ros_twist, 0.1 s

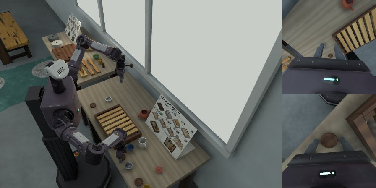R 401 -235 16, 0 0 -100, 24 97 0, 77. L 465 295 314, 0 0 -100, -28 -96 0, 37. Base. Camera 436 -1082 1440, 10 72 -69, 99 -14 -1

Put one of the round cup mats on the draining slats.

right_twist: {linear: {x: 0.000, y: 0.000, z: 0.000}, angular: {x: 0.00, y: 0.00, z: 0.00}}
right_gripper: {position: 0.051}
left_twist: {linear: {x: 0.000, y: 0.000, z: 0.000}, angular: {x: 0.00, y: 0.00, z: 0.00}}
left_gripper: {position: 0.037}
cmd_vel: {linear: {x: 0.000, y: 0.000}, angular: {z: 0.00}}
